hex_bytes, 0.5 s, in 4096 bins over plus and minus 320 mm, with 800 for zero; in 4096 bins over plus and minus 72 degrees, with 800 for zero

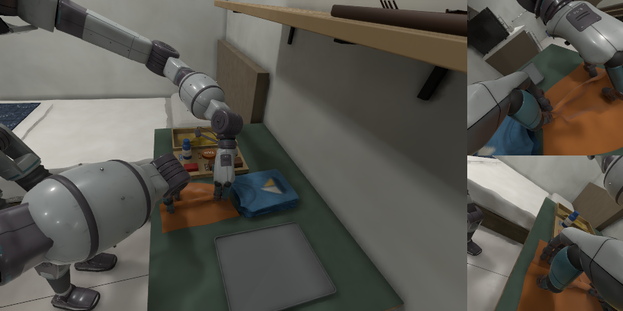R -160 569 492, 0 100 0, -12 0 99, 37, tips 21 28 153, 34 86 155, 9 85 154. L 0 556 519, 0 100 -1, -14 1 99, 0, tips 25 -45 153, 34 -63 155, 9 -58 153. Base. Camera 590, 5 59 81, 100 -8 0

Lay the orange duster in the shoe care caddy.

7FE8027FE800800800FC87FF8298008007C77FE8007C2801800800800800800800FFF800800800800800800800800800800800800
